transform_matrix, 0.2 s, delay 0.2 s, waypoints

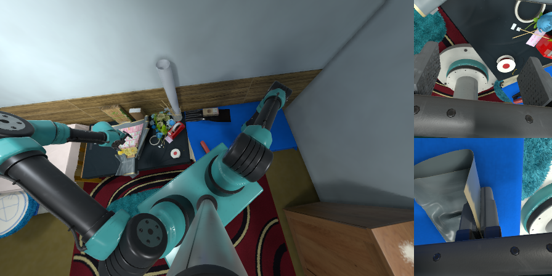R 97 -502 18, -14 7 -99, -86 49 15, 2. L 593 216 299, 1 0 -100, 35 -94 0, 94. Camera 14 -34 1165, 29 -22 -93, -61 -79 0
right matrix: -0.490 -0.860 -0.140 0.097 -0.872 0.486 0.066 -0.502 0.011 0.155 -0.988 0.018; gripper: 0.002
left matrix: 0.938 0.346 0.008 0.593 0.346 -0.938 -0.002 0.216 0.006 0.005 -1.000 0.299; gripper: 0.094

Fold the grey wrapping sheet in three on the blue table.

right matrix: -0.489 -0.837 -0.244 0.105 -0.872 0.473 0.126 -0.506 0.009 0.274 -0.962 0.018; gripper: 0.000
left matrix: 0.941 0.337 0.007 0.593 0.337 -0.941 0.000 0.216 0.007 0.003 -1.000 0.299
